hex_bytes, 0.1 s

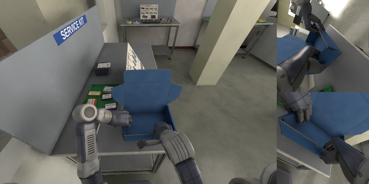R 92 543 228, -1 100 1, -4 -1 100, 0, tips 15 44 123, 21 56 124, 4 57 124, -12 57 121, -27 56 109. L -79 538 295, 2 94 34, -100 3 -3, 4, tips 15 -41 124, 22 -59 125, 4 -60 125, -12 -60 121, -27 -60 109. Base. Camera 1475, 0 70 71, 100 0 0

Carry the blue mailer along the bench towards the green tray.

803812807800800800FFF8008008008008008008008008008008008008008008007F280380E80180A7FFFFF800800800800800800800800800800800800800800800800800800
